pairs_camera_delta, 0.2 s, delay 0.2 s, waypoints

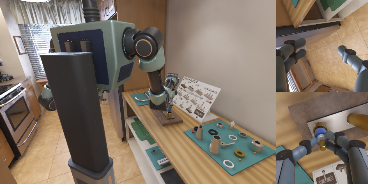R 252 111 1056, 2 90 43, 1 -43 90, 14, tips 0 -18 145, 12 13 147, -12 13 147. L -291 32 1223, 21 41 89, -19 91 -37, 60, tips 0 39 145, 12 -38 147, -12 -38 146. Base. Camera 1498, -5 -93 -37

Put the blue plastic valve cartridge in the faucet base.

R: position x=+1 y=+3 z=+1 rotation rx=-0.2 ry=+0.4 rz=+0.1 grip=-13 thumb thumb_x=+0 thumb_y=+9 thumb_z=-3 index index_x=+0 index_y=-11 index_z=-4 middle middle_x=+0 middle_y=-9 middle_z=-3 | L: thumb thumb_x=+0 thumb_y=+0 thumb_z=+0 index index_x=+0 index_y=-1 index_z=+0 middle middle_x=+0 middle_y=-1 middle_z=+0 | base forward=+0 left=+0 turn_left=+0.0
